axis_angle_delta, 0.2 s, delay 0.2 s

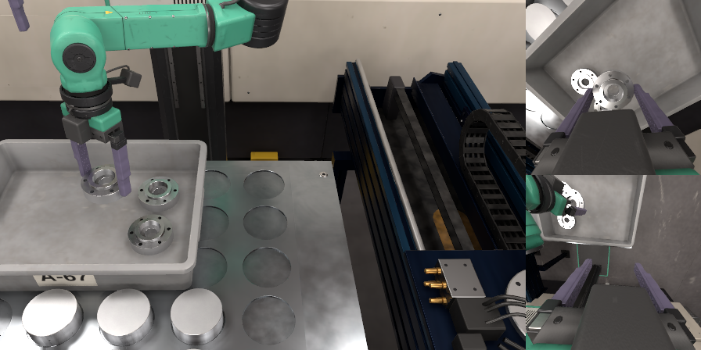R 386 -219 321, 0 0 -100, 0 -100 0, 80. L 508 -67 109, 7 -4 -100, -51 -86 0, 75. Camera 1053 169 643, -72 3 -69, 2 100 2

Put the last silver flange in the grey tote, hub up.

right position: 0.0 0.0 0.0; rotation: 1.00 0.03 0.08 0.1
left position: -0.8 -2.2 -1.2; rotation: -0.05 -0.03 -1.00 2.9; gripper: 6.5
